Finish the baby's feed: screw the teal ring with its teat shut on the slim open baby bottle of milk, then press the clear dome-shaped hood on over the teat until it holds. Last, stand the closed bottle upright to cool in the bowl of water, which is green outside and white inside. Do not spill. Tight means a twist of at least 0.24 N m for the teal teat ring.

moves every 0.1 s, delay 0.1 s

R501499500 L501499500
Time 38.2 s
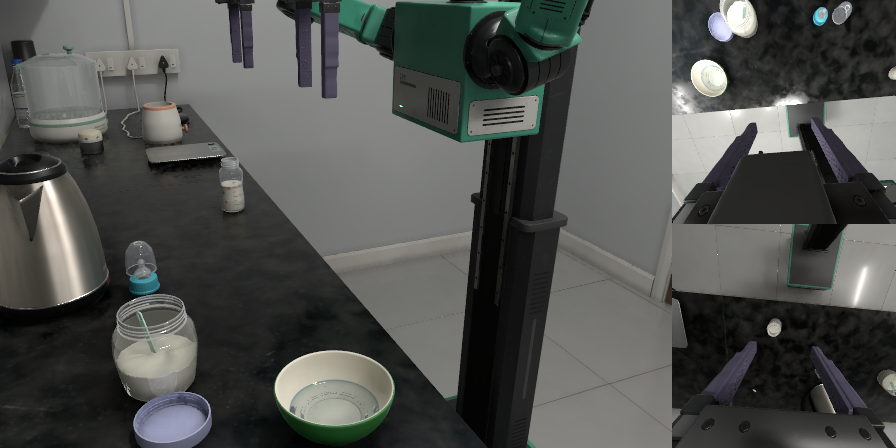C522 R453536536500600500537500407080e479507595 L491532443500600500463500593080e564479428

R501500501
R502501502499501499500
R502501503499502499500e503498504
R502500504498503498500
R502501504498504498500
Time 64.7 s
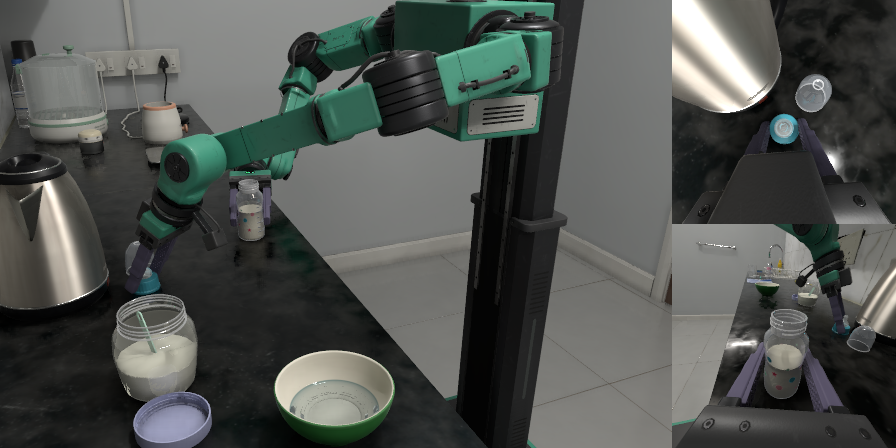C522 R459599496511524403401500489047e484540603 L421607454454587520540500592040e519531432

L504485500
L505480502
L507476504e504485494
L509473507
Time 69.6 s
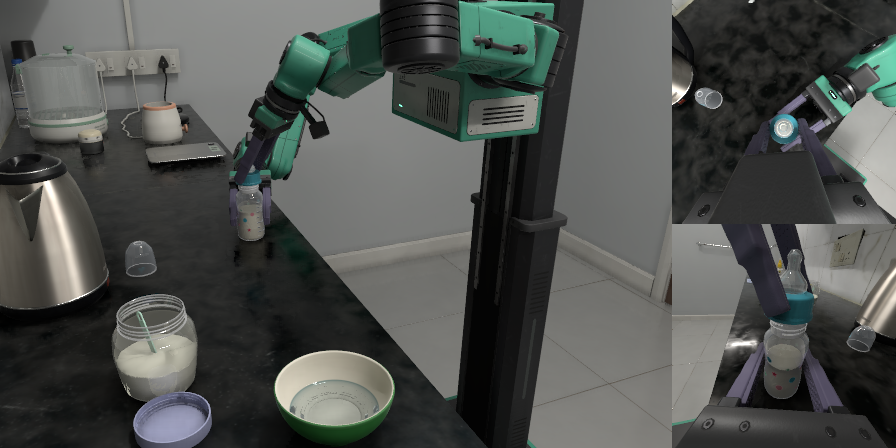C522 R459599496511524403401500489047e484540603 L457581504454587520540500592040e522512429

L502500500
L502501500
L501502500
L501499500500500500500
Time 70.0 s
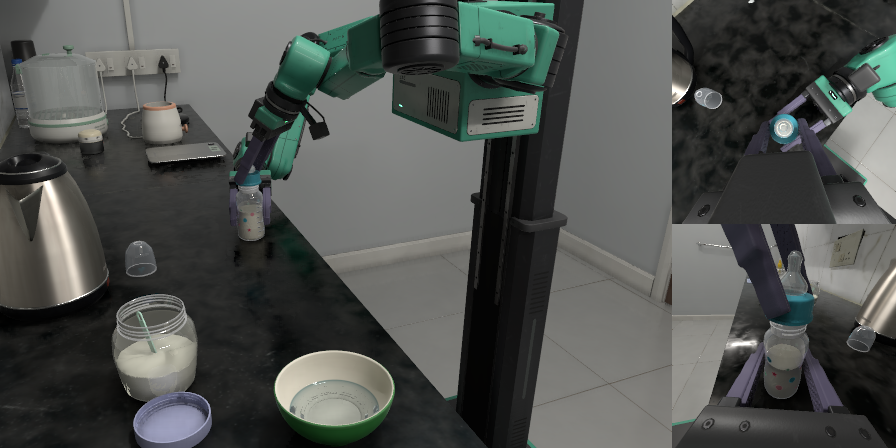C522 R459599496511523403401500489047e484540603 L457581504454586520540500592040e522513429

hold
hold
hold
hold
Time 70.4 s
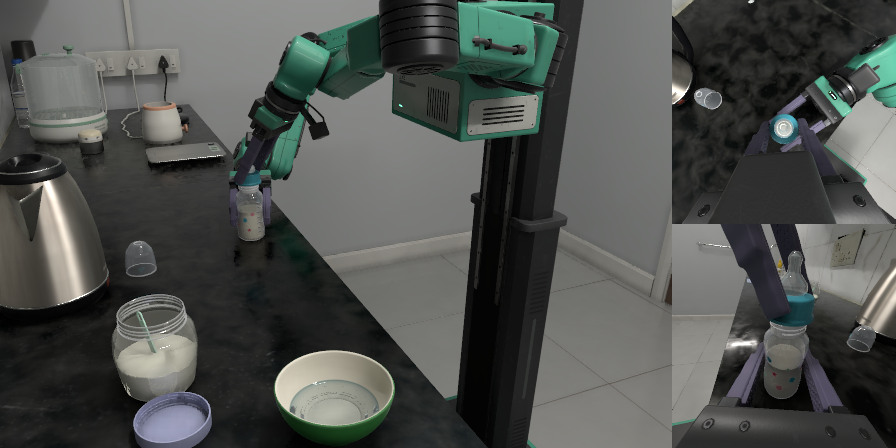C522 R459599496511524403401500489047e484540603 L457581504454586520540500592040e522513430

hold
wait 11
L501500499
L501501500
hold
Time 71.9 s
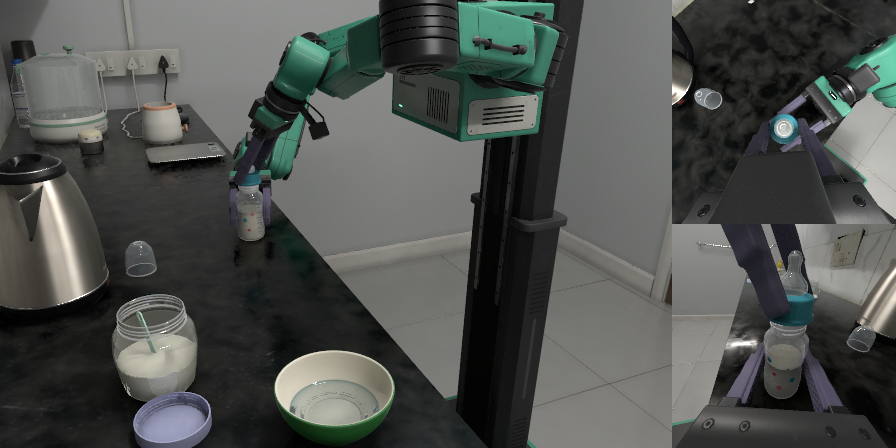C522 R459599496511524403401500489047e484540603 L456581504454586520540500592040e522513430

L501501500
L501501500
L502501500
L502501500
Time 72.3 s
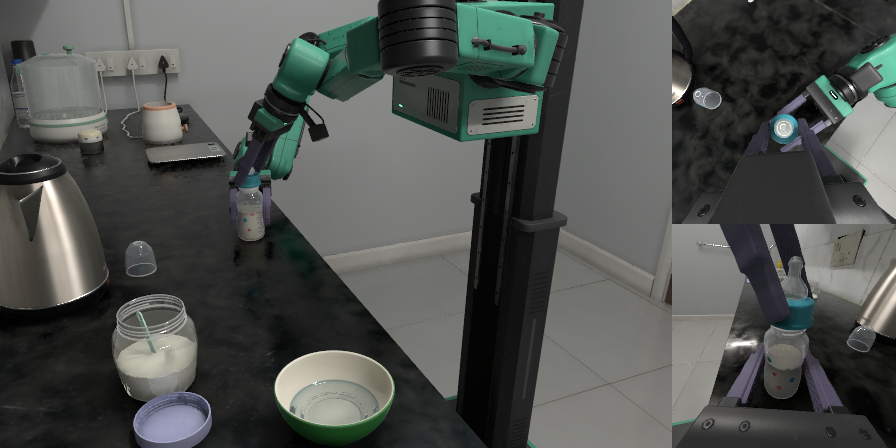C522 R459599496511524403401500489047e484540603 L456582504454586520540500592040e522513430

L501501499
L501501499
L502501500
L502501500
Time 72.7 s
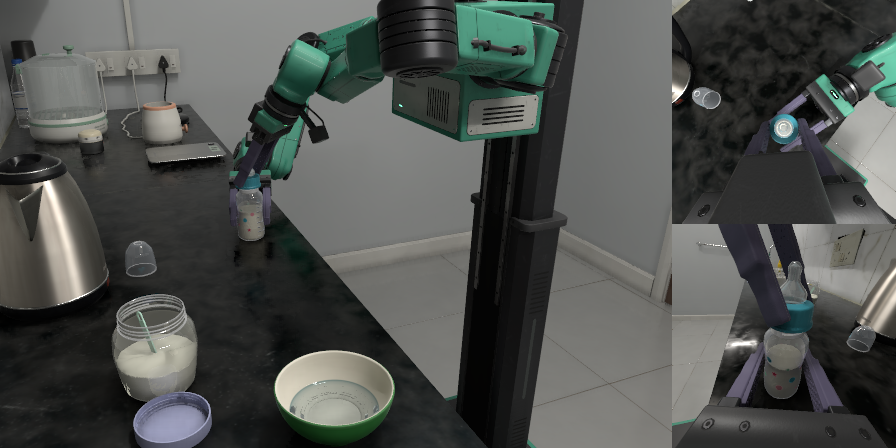C522 R459599496511524403401500489047e484540603 L456582504454586520540500592040e522514430

L501501500
L501501499
L501501499
hold
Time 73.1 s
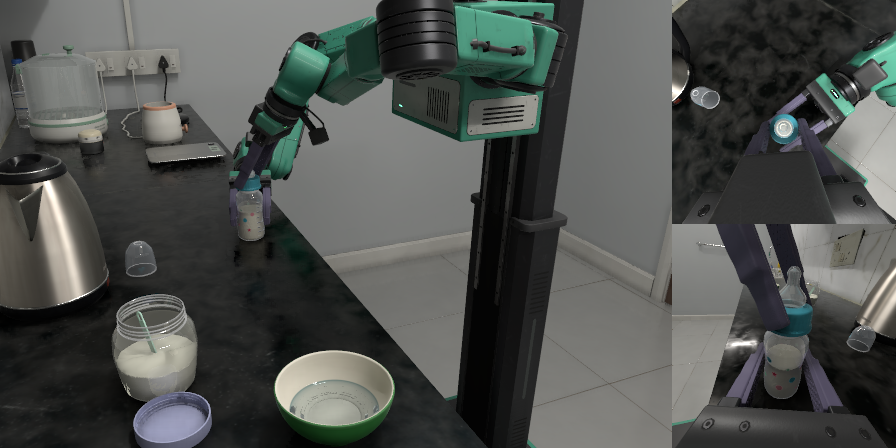C522 R459599496511524403401500489047e484540603 L456583504454586520540500592040e522514430

L501500499499500500500
hold
hold
L501500499500500500497
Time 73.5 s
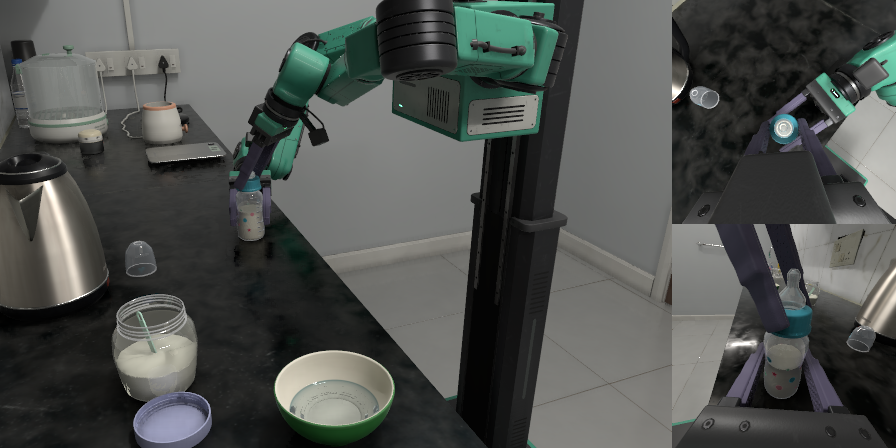C522 R458599496511523403401500489047e484540603 L456583504454587520540500592040e521514430

L501500499500503500497
L502500500499506500497
L502500500499509500500
L501500500499511500500
